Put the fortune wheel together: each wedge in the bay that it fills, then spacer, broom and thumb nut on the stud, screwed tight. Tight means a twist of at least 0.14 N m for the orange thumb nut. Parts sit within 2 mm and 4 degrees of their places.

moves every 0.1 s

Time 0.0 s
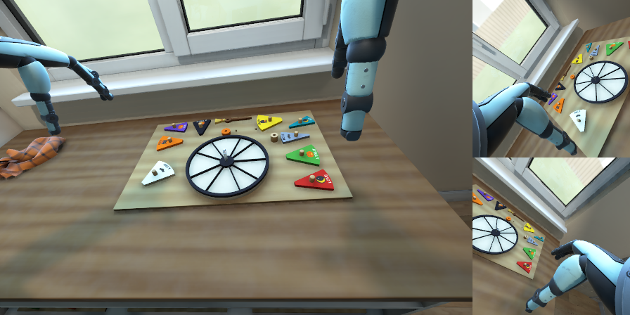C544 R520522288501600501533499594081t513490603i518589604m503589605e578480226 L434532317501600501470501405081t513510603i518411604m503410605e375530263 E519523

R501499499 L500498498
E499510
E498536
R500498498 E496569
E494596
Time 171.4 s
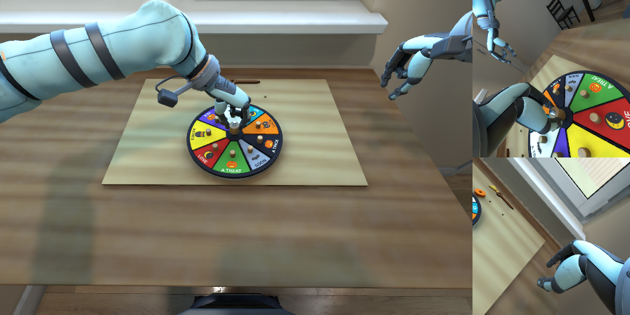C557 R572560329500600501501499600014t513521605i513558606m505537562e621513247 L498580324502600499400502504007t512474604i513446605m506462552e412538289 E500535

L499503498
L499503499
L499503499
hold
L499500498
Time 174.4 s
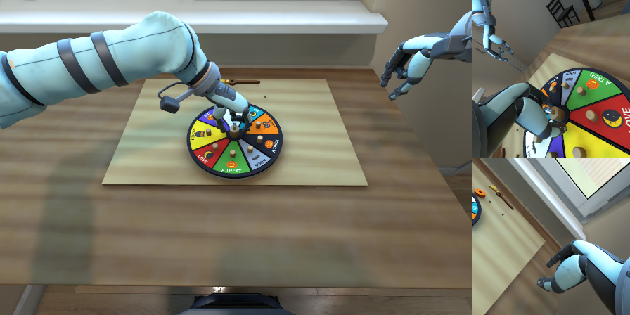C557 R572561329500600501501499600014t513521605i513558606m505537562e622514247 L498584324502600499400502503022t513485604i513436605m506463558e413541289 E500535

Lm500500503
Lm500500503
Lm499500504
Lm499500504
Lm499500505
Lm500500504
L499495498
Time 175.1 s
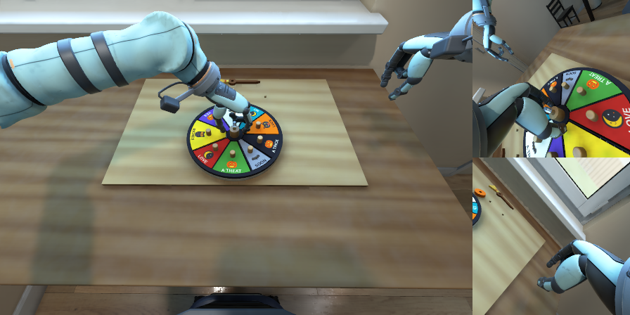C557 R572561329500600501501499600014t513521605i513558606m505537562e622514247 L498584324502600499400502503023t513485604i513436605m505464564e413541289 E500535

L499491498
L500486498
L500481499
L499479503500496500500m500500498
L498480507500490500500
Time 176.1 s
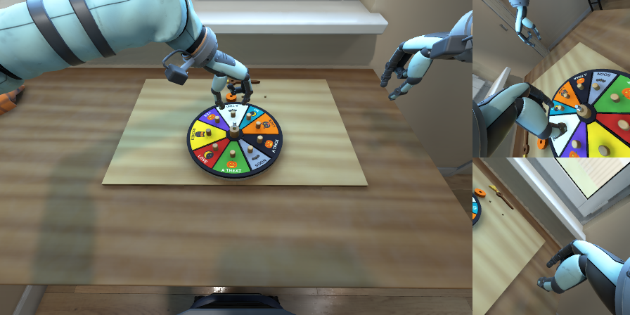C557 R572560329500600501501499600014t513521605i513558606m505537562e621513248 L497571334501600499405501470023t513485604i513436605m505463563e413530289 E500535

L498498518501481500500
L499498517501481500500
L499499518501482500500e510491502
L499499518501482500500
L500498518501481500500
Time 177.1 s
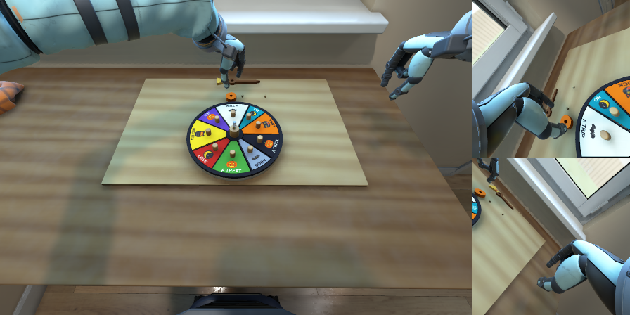C557 R572560328500600501501499600014t513521605i513558606m505537562e621514247 L497573356501600500448501415023t513485604i513436605m505463563e426523290 E500535

L498503518501482500500
L498503517501484500500
L498503515501485501500
L498503513501486501500
L498502511500488500500
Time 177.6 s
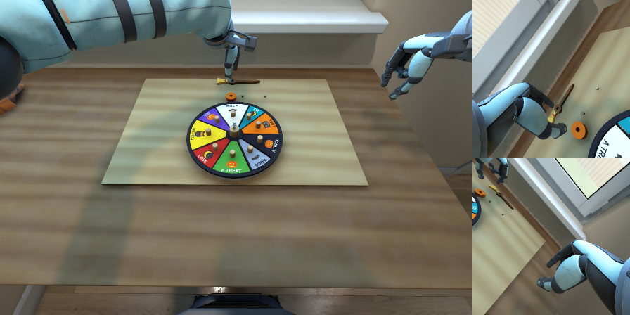C557 R572560328500600501501499600014t513521605i513558606m505537562e621514247 L496575365501600501476501403023t513485604i513436605m505463563e435524292 E500535

L498502509500491500500
L499502507501493500500
L499501506501494500500
L499500504500495500500
hold
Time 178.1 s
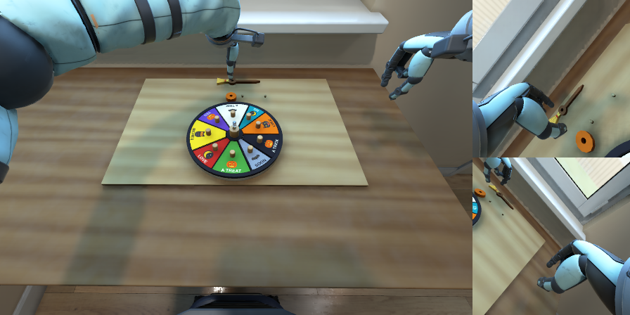C557 R572560328500600501501499600014t513521605i513558606m505537562e621514247 L496577370501600501490501401023t513485604i513436605m505463563e441525293 E500535

L499499499
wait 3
Lt500502501i500498501
Lt500509501i500490501
Lt500517501i500482500
Lt500522499i500479498
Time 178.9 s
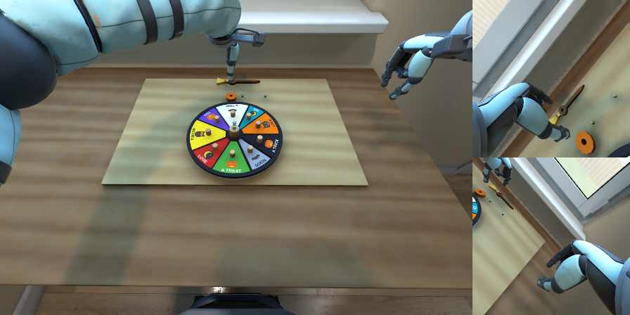C557 R572560328500600501501499600014t513521605i513558606m505537562e621514247 L496577370500600501490501400041t513496606i513423606m505463563e441526293 E500535

Lt500518498i500484498
hold
hold
hold
Lt500499500i500502500
L499499500500499500500t500493501i500507500
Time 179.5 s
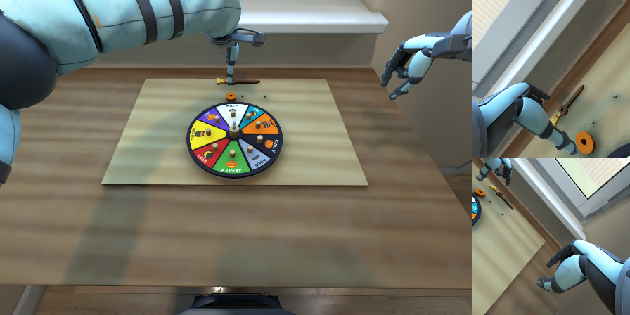C557 R572560328500600501501499600014t513521605i513558606m505537562e621514247 L496577370500600501490501400059t513510603i513414605m505463563e441526293 E500535

L499500502t500490498i500512492
L499500504501498500500t500487493i500510490
L499500504t500487487i500510486
L499501504500499500500t500490488i501509492
L499501504500498500500t501489492i501510496
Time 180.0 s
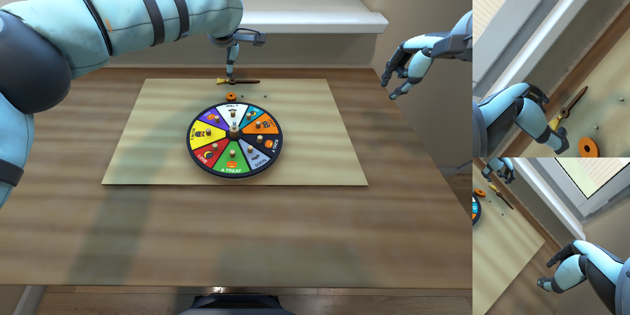C557 R572560328500600501501499600014t513521605i513558606m505537562e621514247 L496578373500600501493501400032t513492594i513431592m505463563e445528293 E500535

L499500503t500498500i500499500
L499501502t500495499i500504499m500500498
L499502502m500500499
L499503502500499500500t500498498i500503499
L499503502t500497498i500503499m500500499
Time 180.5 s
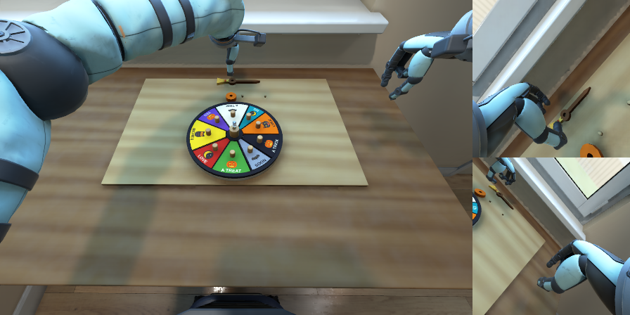C557 R572560328500600501501499600014t513521605i513558606m505537562e621514247 L496580375500600501495501400022t513485591i514437591m505463562e448530293 E500535

L499502502501499499500t500499500i500501501m500500501
L498502502t500501500i500501500
L498503502t500500501
L499503502i500501500
L500503501t500496499i500504499m500500498
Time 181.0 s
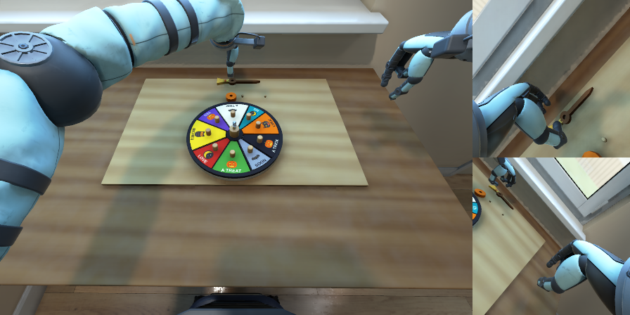C557 R572560328500600501501499600014t513521605i513558606m505537562e621514247 L496582378501600502496502400021t513484591i514439591m505463563e450533293 E500535

L499503500t501499499i500499500m501500500
L498504500m501500500
L498504500m500500501
L499504499t500500501
L499504499
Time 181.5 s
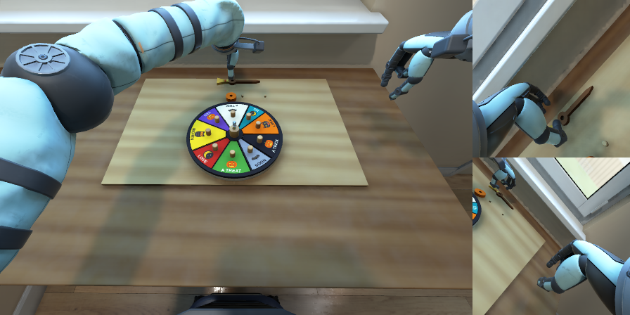C557 R572560328500600501501499600014t513521605i513558606m505537562e621514247 L496585379501600502496502400020t514483590i514438591m505463562e452535293 E500535

L498504498
L498504497
L498504496
L499503496
L499501497
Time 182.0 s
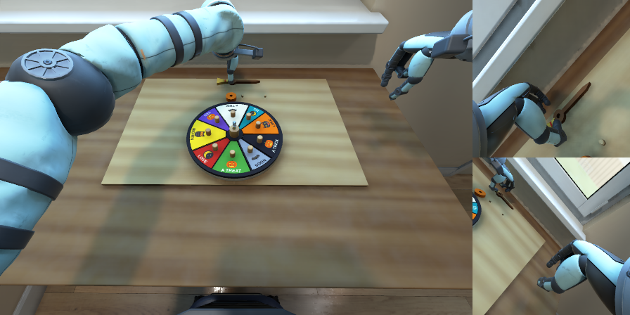C557 R572560328500600501501499600014t513521605i513558606m505537562e621514247 L496588379501600502496502400020t514483591i514438591m505463562e451537294 E500535

L500500498
L500500498
hold
hold
L498498498
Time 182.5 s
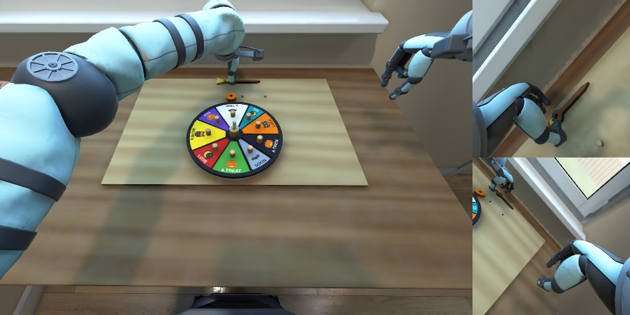C557 R572560328500600501501499600014t513521605i513558606m505537562e621514247 L496589379501600502496502400020t514483591i514438591m505463562e452537294 E500535

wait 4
L499498497
hold
L498498497
hold
hold
hold
Lt500499499i500501500
L498499497t500496499i500503500m500500499
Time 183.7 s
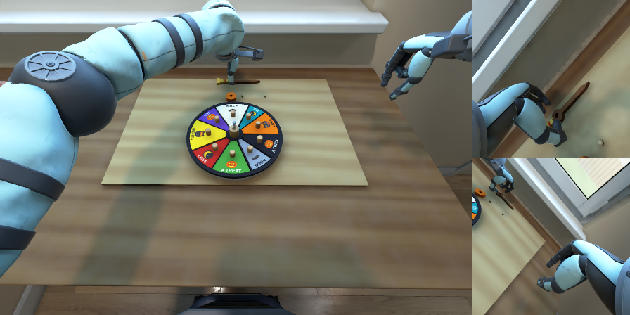C557 R572560328500600501501499600014t513521605i513558606m505537562e621514247 L496589379501600502496502400020t514483591i514438591m505463562e451537294 E500535

L497500496t500499499i500501500m501500500
L497502496t500497500i500502500m500500499
L497502497t500501500i500500501m500500501
L498502498e506503499
L499502498
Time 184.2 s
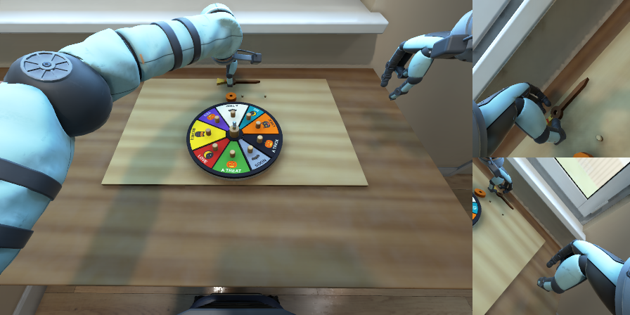C557 R572560328500600501501499600014t513521605i513558606m505537562e621513247 L495591378501600502496502400017t514481590i514440592m505463562e450537294 E500535

L500502497
L499503498
L499502499
L499501498
L499501497
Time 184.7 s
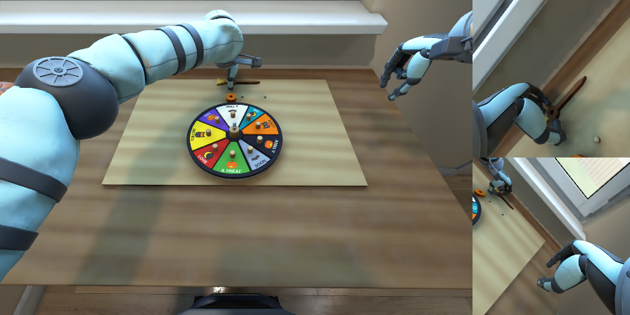C557 R572561329500600501501499600014t513521605i513558606m505537562e621514247 L496593378501600502496502400018t514482590i514440592m505463563e451538294 E500535

hold
L499500497
L499500497
L499501497i500500499
L498502497
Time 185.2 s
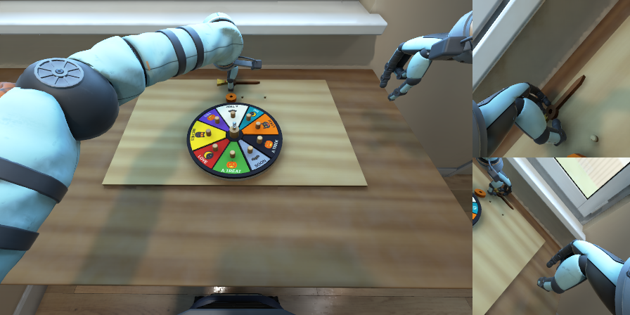C557 R572560329500600501501499600014t513521605i513558606m505537562e621513248 L495593379501600502496502400018t514482590i514439591m505463563e451538294 E500535

L499498498
L499497498i500501501
hold
hold
hold
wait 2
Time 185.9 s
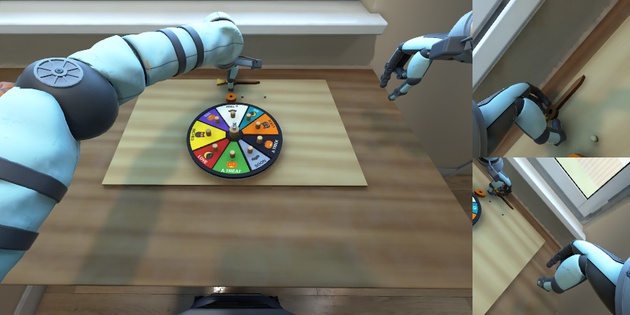C557 R572560329500600501501499600014t513521605i513558606m505537562e621513248 L495593379501600502496502400017t514482590i514440592m505463563e451538294 E500535

L498499497
L498500497
Li500499500
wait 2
Lt500496501i500504501
L498499498
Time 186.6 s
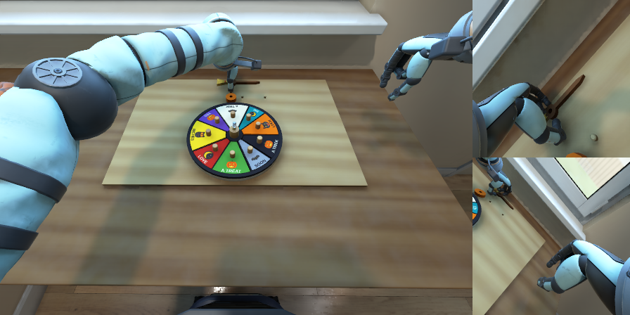C557 R572560329500600501501499600014t513521605i513558606m505537562e621513248 L495593379501600502496502400015t514480591i514441591m505463563e450538294 E500535

Lt501496500
Lt501497500i501505500
Li501505500
Lt500502500i500501500
Lt499499499i500502499m500500498
Lt500498498m500500497
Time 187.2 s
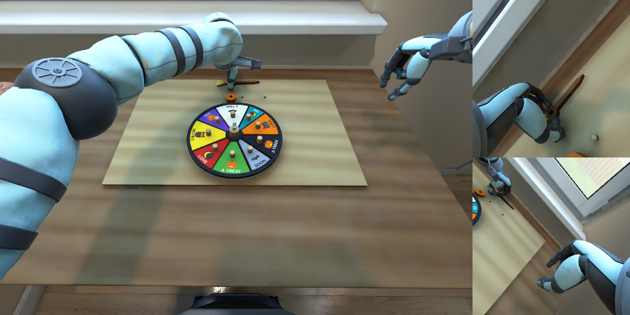C557 R572560329500600501501499600014t513521605i513558606m505537562e621513248 L495593379501600502496502400012t514479591i515445591m505463563e450538294 E500535

Lt500496499i500504499
Lm500500497
Lm500500497
L499498498t500497499
L499495497m500500497
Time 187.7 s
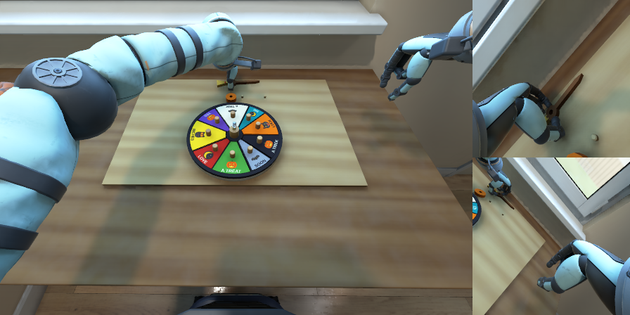C557 R572560329500600501501499600014t513521605i513558606m505537562e621513248 L495593379501600502496502400011t514477590i515445591m505463558e450538294 E500535

L498492497
L498490497
L499489497t500497499i501504498m500499498
L500489497
L500492497
